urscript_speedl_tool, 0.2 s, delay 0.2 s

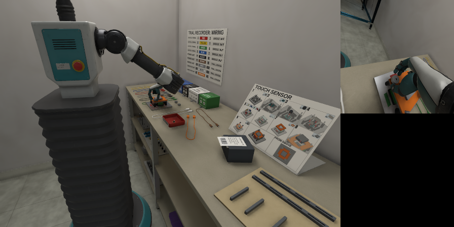R -126 454 1286, -8 100 4, -89 -9 45, 32, tips 15 23 124, 24 70 125, 7 70 125, -10 41 64, -21 39 58. Base. Camera 534, 0 41 91, 100 1 0

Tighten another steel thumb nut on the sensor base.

speedl(in_tool([0.034, 0.036, 0.004, 0.00, 0.00, 0.00]), a=5)
rq_move(170)
set_thumb([0.000, 0.000, 0.000])
set_index([0.000, 0.000, 0.000])
set_middle([0.000, 0.000, 0.000])
set_ring([0.000, 0.000, 0.000])
set_little([0.000, 0.000, 0.000])
set_base([0.000, 0.000, 0.00])
